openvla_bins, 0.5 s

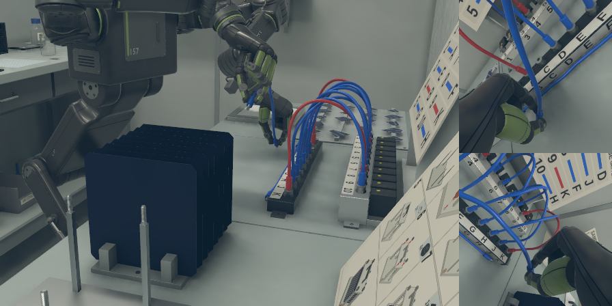R 44 -109 983, -14 98 -13, 95 10 -29, 0, tips 15 36 124, 16 57 126, 7 45 63, -10 43 56, -22 42 51. L 117 -33 1279, 4 88 48, -96 -9 25, 0, tips 16 -37 124, 17 -57 125, 7 -45 63, -10 -42 57, -22 -41 51. Base. Camera 391, 2 -95 -31

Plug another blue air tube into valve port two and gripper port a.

137 119 168 189 150 106 0 128 128 128 128 128 128 128 128 128 128 128 128 128 128 128 135 96 128 78 124 142 0 128 128 128 128 128 128 128 128 128 128 128 128 128 128 128 128 128 128
